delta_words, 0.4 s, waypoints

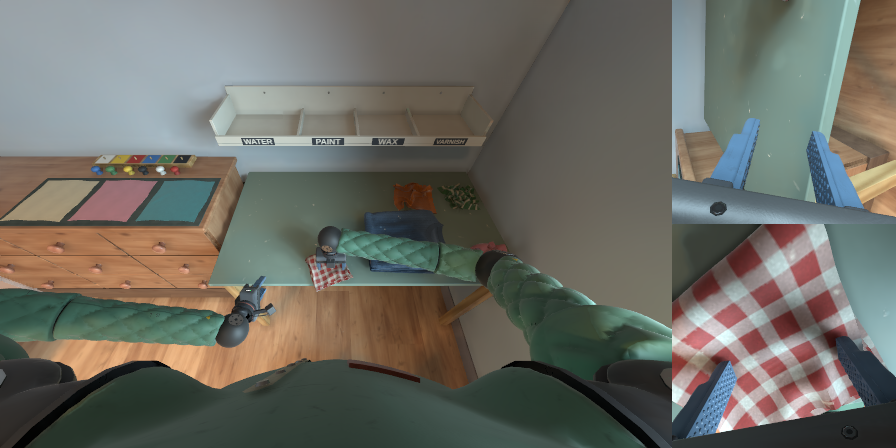R -18 843 428, 0 100 0, 100 0 0, 87. L -267 784 324, 10 53 84, -9 85 -52, 42. Base. Head 0 52. Camera 1621, 0 79 61, 100 0 0

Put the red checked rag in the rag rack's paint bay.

R right 2 down 2 near 33 tipaway 0 L right 0 tipnear 1 B500500500
